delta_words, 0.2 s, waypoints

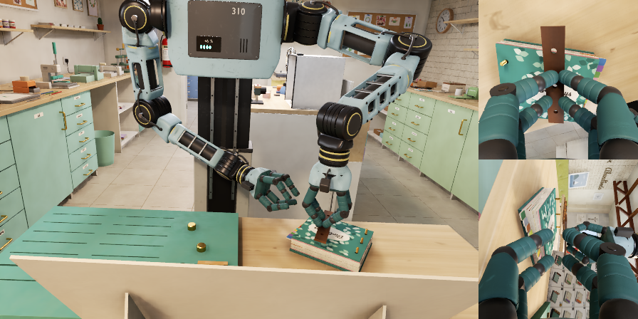R 145 371 763, 73 12 -67, 10 -99 -7, 9, tips 18 -13 131, 19 13 131, -19 13 131, -19 -13 131. L 202 355 634, 0 100 1, -91 -1 41, 0, tips 18 7 128, 19 -7 126, -19 -15 130, -19 8 129. Base. Camera 441, 1 33 94, 100 -4 0

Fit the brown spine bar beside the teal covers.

R right 0 open 1t500500500i500500500m500500500r500500500 L right 40 down 1 near 2 cw 4t500498499i500501500m500514495r500491496 B500500500
